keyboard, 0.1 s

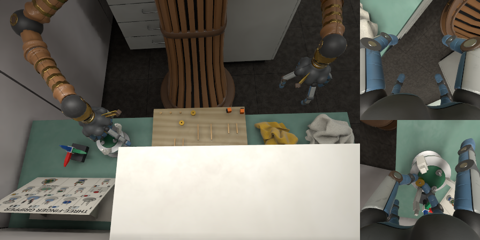R -441 990 316, 1 100 0, -52 0 -85, 20, tips 0 -20 178, 126 0 173, 0 20 178, -120 0 175. L 455 1016 515, 0 100 0, -100 0 2, 150, tips 0 85 179, 85 0 179, 0 -84 179, -84 0 179. Base. Camera 1125, -10 94 34, 99 10 0

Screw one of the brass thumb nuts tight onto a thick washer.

R> d1 f1 s1 e6 x15 thumb 0 -5 3 index -3 0 2 middle -1 7 4 ring -2 0 -1
